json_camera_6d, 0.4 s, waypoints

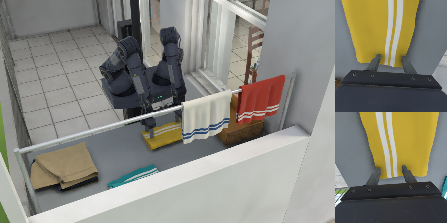R -107 127 2001, 4 84 54, 43 48 -77, 60. L 73 71 2073, 5 84 54, -43 -47 77, 60. Base. Camera 2143, 0 -80 -60
{"right": {"position": [-0.107, 0.127, 2.001], "rotation": [0.901, -0.262, 0.345, 0.431, 0.475, -0.767], "gripper": 0.060}, "left": {"position": [0.073, 0.071, 2.073], "rotation": [-0.900, 0.268, -0.345, -0.434, -0.466, 0.771], "gripper": 0.060}, "base": [0.000, 0.000, 0.000]}

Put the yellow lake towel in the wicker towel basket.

{"right": {"position": [-0.107, 0.135, 2.006], "rotation": [0.901, -0.262, 0.345, 0.432, 0.475, -0.767], "gripper": 0.060}, "left": {"position": [0.073, 0.077, 2.078], "rotation": [-0.900, 0.268, -0.345, -0.434, -0.467, 0.770], "gripper": 0.060}, "base": [0.000, 0.000, 0.000]}
